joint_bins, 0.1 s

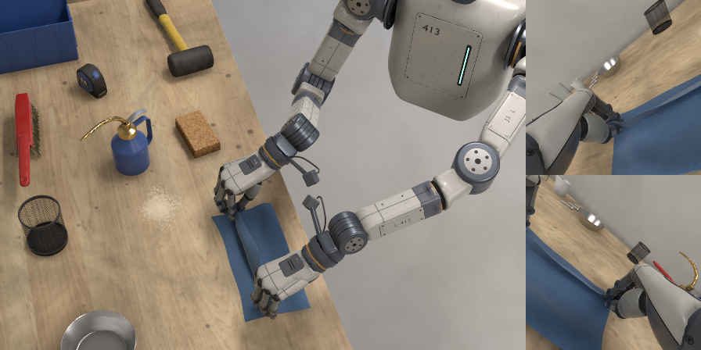R joints 6 19 -12 116 -22 -82 49, 472 -272 29, 25 -17 -95, 77 -57 30, 0, tips 17 40 125, 25 48 125, 4 51 126, -13 47 121, -28 49 110. L joints 69 -3 -85 38 66 -24 8, 624 -115 26, 22 -18 -96, -75 60 -29, 0, tips 16 -39 125, 25 -50 126, 5 -49 127, -13 -47 122, -28 -49 110. Torso joints 636. Camera 1385 273 1436, -56 -29 -77, -47 88 1

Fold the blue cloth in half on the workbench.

134 128 131 125 138 120 121 0 128 126 130 129 130 129 127 130 128 128 130 129 127 130 128 128 128 125 131 109 130 152 0 128 130 129 128 126 129 127 127 129 128 127 128 128 126 128 128
